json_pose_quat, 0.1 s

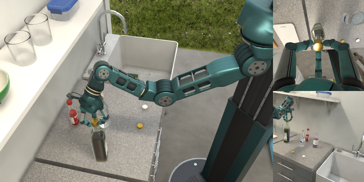R 601 -271 292, 0 0 -100, -98 -19 0, 33, tips 0 -26 152, 21 12 152, -21 12 151. Camera 798 384 1120, -37 -60 -71, -85 53 -1
{"arm": {"position": [0.601, -0.271, 0.292], "rotation": [0.001, 0.771, -0.637, 0.001], "gripper": 0.033, "thumb": [0.000, -0.026, 0.152], "index": [0.021, 0.012, 0.152], "middle": [-0.021, 0.012, 0.151]}}

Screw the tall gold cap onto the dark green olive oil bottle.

{"arm": {"position": [0.602, -0.271, 0.292], "rotation": [0.001, 0.880, -0.474, 0.001], "gripper": 0.032, "thumb": [0.000, -0.025, 0.152], "index": [0.020, 0.012, 0.152]}}
